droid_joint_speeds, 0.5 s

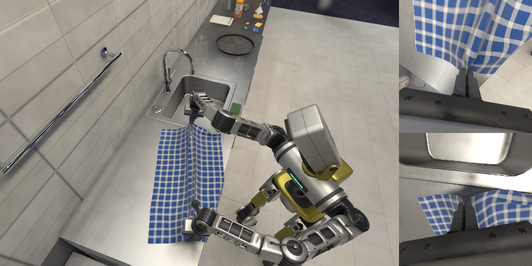R joints 120 15 103 93 70 67 15, 303 -606 88, 15 -8 -99, -88 45 -17, 3. L joints 99 0 -100 54 -83 74 -62, 579 -45 83, 23 -12 -97, -86 44 -26, 3. Torso joints 403. Camera 699 195 1096, -31 -54 -78, -89 46 3

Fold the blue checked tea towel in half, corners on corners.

[0.40, -0.27, -0.21, 0.29, 0.28, -0.10, -0.15, 0.95, 0.25, 0.22, -0.01, 0.33, -0.36, -0.67, 0.21, 0.95, -0.002]
